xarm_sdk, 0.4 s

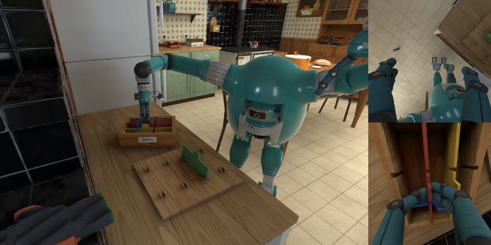R 344 -498 86, 10 7 -99, 89 45 12, 4, tips 0 -11 144, 12 10 146, -12 10 146. L 448 222 350, 0 0 -100, 0 -100 0, 126, tips 0 75 145, 12 -74 147, -12 -74 147. Camera 1078 41 512, -81 -38 -44, -42 91 0
right.set_servo_cartesian([343.8, -498.5, 86.3, 172.9, -0.9, 116.9])
right.set_gripper_position(30)
right.move_thumb(0.0, -11.5, 144.4)
right.move_index(11.5, 9.9, 146.4)
right.move_middle(-11.5, 10.3, 146.0)
left.set_servo_cartesian([448.1, 221.5, 349.7, 180.0, 0.0, 0.1])
left.set_gripper_position(850)
left.move_thumb(0.0, 75.1, 145.4)
left.move_index(11.5, -74.1, 146.5)
left.move_middle(-11.5, -74.1, 146.5)

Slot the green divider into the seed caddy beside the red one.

right.set_servo_cartesian([351.1, -488.2, 134.6, 172.8, -0.9, 115.3])
right.set_gripper_position(137)
right.move_thumb(0.0, -19.0, 145.0)
right.move_index(11.5, 18.0, 146.4)
right.move_middle(-11.5, 18.4, 146.3)
left.set_servo_cartesian([447.8, 221.4, 349.9, 180.0, 0.0, 0.1])
